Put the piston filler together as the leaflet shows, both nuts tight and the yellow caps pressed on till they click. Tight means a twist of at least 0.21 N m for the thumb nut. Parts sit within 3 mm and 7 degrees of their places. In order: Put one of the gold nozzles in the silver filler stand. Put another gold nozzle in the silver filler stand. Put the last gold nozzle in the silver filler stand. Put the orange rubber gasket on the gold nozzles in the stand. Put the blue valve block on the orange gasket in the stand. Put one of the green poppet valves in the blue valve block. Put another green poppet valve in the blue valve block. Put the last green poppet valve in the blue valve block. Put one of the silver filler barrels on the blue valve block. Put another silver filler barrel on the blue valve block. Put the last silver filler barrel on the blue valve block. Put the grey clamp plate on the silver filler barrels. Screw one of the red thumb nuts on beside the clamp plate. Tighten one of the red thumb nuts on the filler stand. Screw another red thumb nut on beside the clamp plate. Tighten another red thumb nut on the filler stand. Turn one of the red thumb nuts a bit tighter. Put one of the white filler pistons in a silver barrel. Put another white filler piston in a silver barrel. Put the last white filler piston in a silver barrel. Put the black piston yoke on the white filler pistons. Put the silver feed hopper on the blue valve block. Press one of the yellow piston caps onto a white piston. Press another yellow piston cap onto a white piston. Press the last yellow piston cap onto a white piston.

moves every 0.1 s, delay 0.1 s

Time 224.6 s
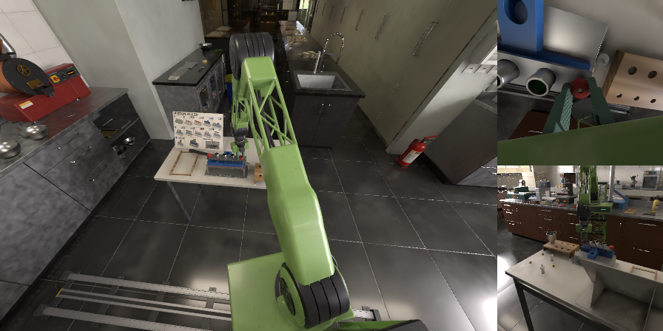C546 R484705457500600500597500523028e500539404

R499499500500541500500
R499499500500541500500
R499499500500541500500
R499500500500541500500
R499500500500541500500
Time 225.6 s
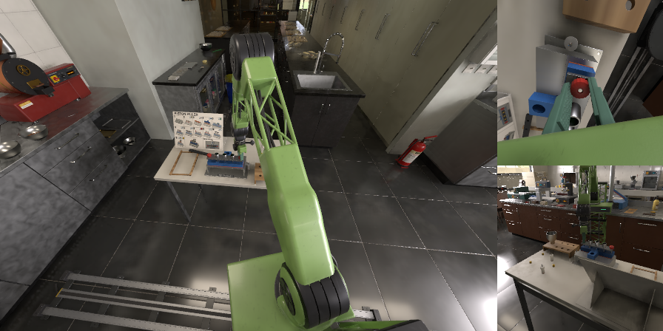C546 R484705457500600501524500403028e500539404

R499500500500541500500
R499500500500541500500
R499500500500541500500
R499500500500540500500
R499500500500531500500
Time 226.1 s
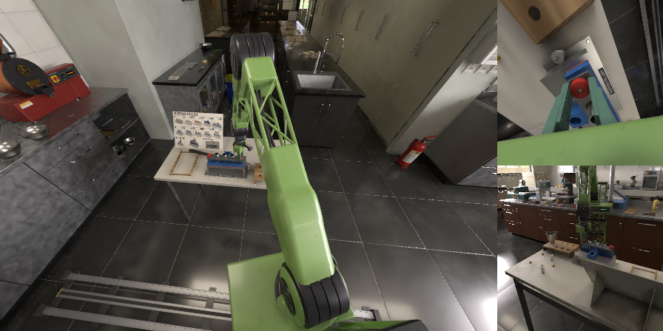C546 R484705457501600500450500414028e500539404

R499500500500521500500
R499500500500515500500
R500500500500496500500
hold
hold
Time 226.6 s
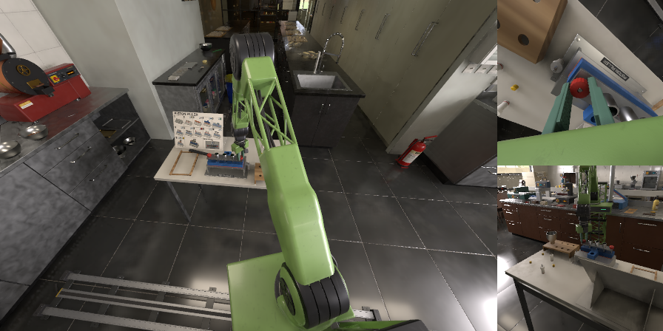C546 R484705457501600500433501426028e500539404

hold
hold
R500500500500505500500
R500500500500511500500
R500500500500514500500
R500500500500514500500
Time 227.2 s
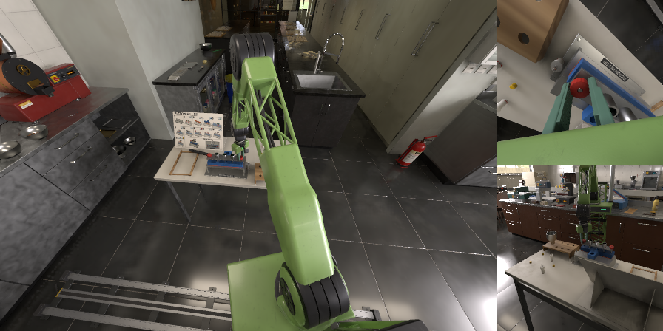C546 R484705457501600500426501432028e500539404

R500500500500509500500
hold
hold
R500500500500501500515
R500500500500501500511
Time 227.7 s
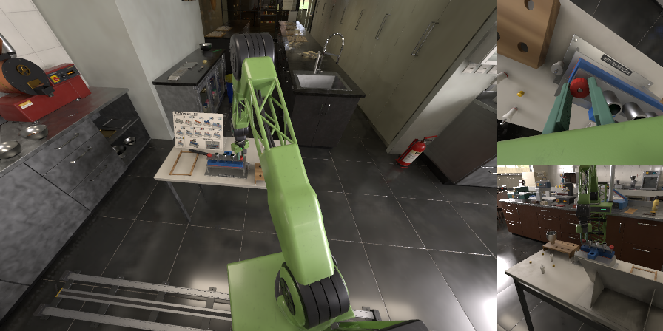C546 R484705457501600500420501440029e500539404

hold
hold
R500498500
R500488500500499500500
R500478499500497500500
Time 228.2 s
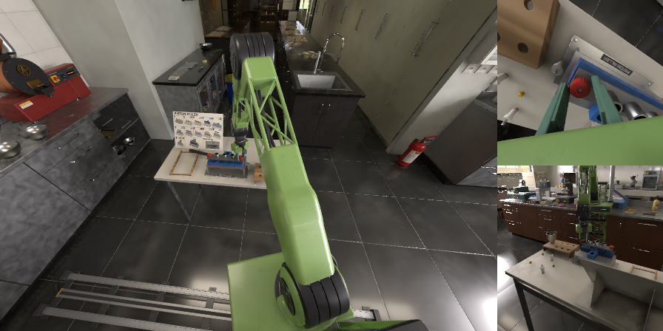C546 R484704457501600500420501440039e501538403

R498479499500490500500
R496487500500484500500
R494492501500482500500
R493492501500481500500
R491493501500481500500
